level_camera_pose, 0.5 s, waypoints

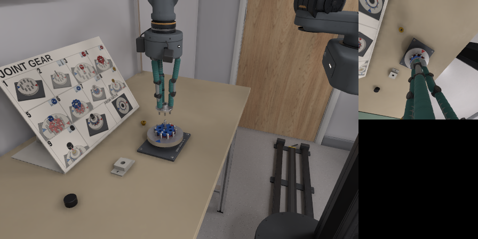R -37 323 673, 0 100 -1, 61 0 80, 24. Base. Camera 464, 1 50 87, 100 -2 0
R491581418500600499561500580024 B500500500

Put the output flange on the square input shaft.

R491587414500600499559500581022
